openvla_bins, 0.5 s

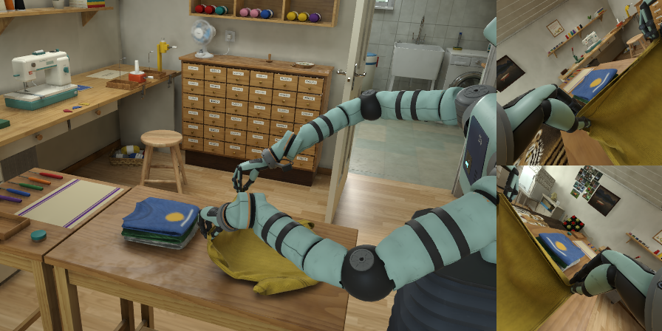R -23 74 1281, -33 92 21, -94 -31 -12, 0, tips 8 32 105, 16 39 104, 2 44 106. L -98 170 1055, -19 73 65, 79 51 -34, 0, tips 13 -30 105, 19 -41 105, 6 -40 107. Base. Camera 689, 5 -92 -40

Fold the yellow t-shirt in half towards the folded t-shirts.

105 157 147 128 127 137 0 128 128 128 128 128 128 128 128 128 105 157 148 132 123 132 0 128 128 128 128 128 128 128 128 128 128 128 128
